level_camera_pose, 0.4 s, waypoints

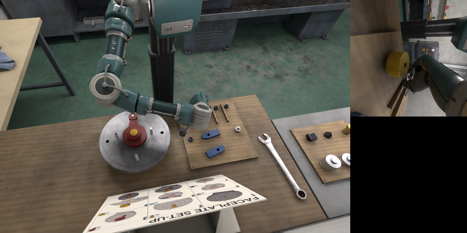R 154 707 552, 60 71 36, -51 0 86, 9, tips 15 30 124, 16 63 125, 7 44 65, -9 40 58, -21 40 52. Base. Camera 734, 2 82 58, 100 -2 0
R538677388560571536449500586009t500500500i500500500m500500500r500500500l500500500 B500500500

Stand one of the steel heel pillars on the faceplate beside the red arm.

R538674388560571536449500586000t501514496i502487496m500501498r499501499l500502498
